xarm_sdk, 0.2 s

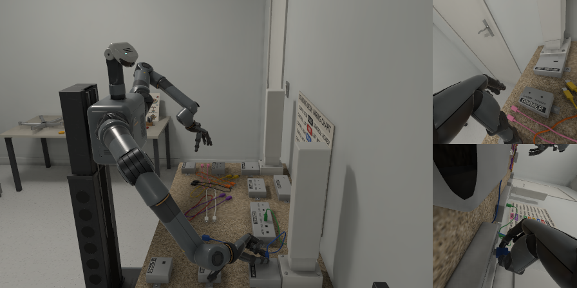R 630 -431 61, 91 1 -41, 7 98 17, 4, tips 15 33 123, 25 60 125, 6 45 63, -14 43 57. L 369 412 148, 10 -6 -99, -56 -83 0, 96, tips 17 13 122, 29 -106 123, 6 -107 125, -18 -107 121. Base. Camera 496 -1399 808, -3 94 -34, 100 3 0
right.set_servo_cartesian([629.5, -430.5, 60.5, 157.4, 63.3, 155.4])
right.set_gripper_position(34)
right.move_thumb(15.0, 32.5, 122.6)
right.move_index(24.7, 60.4, 125.0)
right.move_middle(5.6, 45.3, 63.4)
right.move_ring(-13.6, 43.1, 56.6)
left.set_servo_cartesian([369.0, 412.5, 147.5, -179.7, -6.5, -33.9])
left.set_gripper_position(850)
left.move_thumb(16.8, 12.6, 122.0)
left.move_index(29.1, -106.0, 123.5)
left.move_middle(5.6, -106.9, 124.6)
left.move_ring(-18.0, -107.0, 121.0)
base.move(0.0, 0.0, 0.0)

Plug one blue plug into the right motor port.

right.set_servo_cartesian([629.2, -434.6, 52.2, 158.8, 62.3, 156.3])
right.set_gripper_position(0)
right.move_thumb(22.5, 62.6, 109.0)
right.move_index(21.7, 27.5, 107.0)
right.move_middle(5.6, 45.2, 63.5)
right.move_ring(-13.6, 43.0, 56.7)
left.set_servo_cartesian([370.0, 411.5, 147.6, -179.7, -6.4, -33.9])
